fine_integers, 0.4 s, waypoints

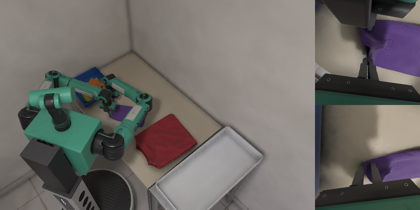R 556 52 15, -32 -9 -94, 11 -99 6, 19. L 465 18 40, 7 1 -100, 10 -100 -1, 4. Base. Camera -449 -680 1543, 58 21 -79, 34 -94 0
55558,5202,1537,30242,1494,-5002,1905,46532,1834,4042,-31265,-1506,-1043,353,0,0,0

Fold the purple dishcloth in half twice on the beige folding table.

55567,4607,1148,30039,1433,-4943,947,46557,1854,4031,-31261,-1505,-1039,614,0,5,4
